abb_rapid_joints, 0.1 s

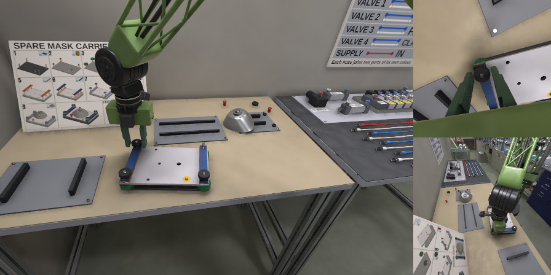R joints -11 50 84 0 45 61, 964 169 44, 0 0 -100, -76 -64 0, 37. Torso joints 641. Base. Camera 500 435 446, 49 -65 -58, -77 -64 6
MoveAbsJ [-10.6,50.3,84.5,-0.2,45.2,60.6], vmax, fine, tool0;
g_MoveTo 36.7;
Set_torso [641.0];
Set_base [0.0,0.0,0.0];

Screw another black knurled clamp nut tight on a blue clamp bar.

MoveAbsJ [-10.6,50.2,84.6,-0.2,45.1,40.6], vmax, fine, tool0;
